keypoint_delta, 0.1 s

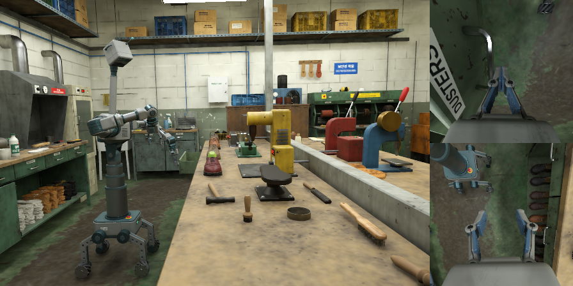R -390 225 1912, 0 93 38, 100 1 -1, 60. L -360 513 2672, 19 98 0, -98 19 0, 0. Base. Camera 1242, 0 12 99, 100 3 0

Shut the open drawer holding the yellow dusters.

R501500500499500500499500500 L538504498519497501518493501 B500500500
